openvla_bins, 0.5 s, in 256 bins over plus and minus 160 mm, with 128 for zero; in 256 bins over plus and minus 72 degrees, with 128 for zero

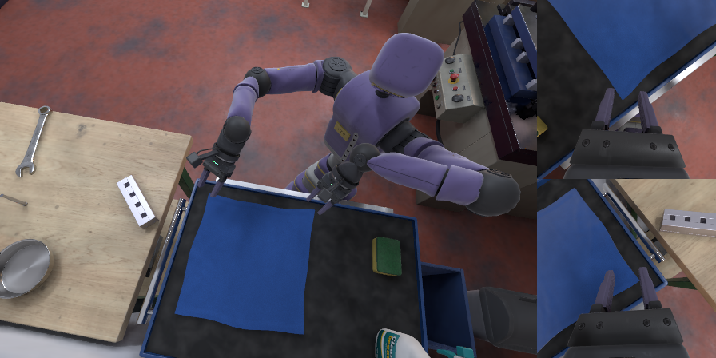R -161 23 656, -48 79 38, -78 -58 22, 35. L 128 66 654, -48 63 61, -60 -74 30, 35. Camera 769, 5 -41 -91

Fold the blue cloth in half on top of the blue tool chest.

127 140 156 128 128 128 131 126 141 157 128 128 128 130
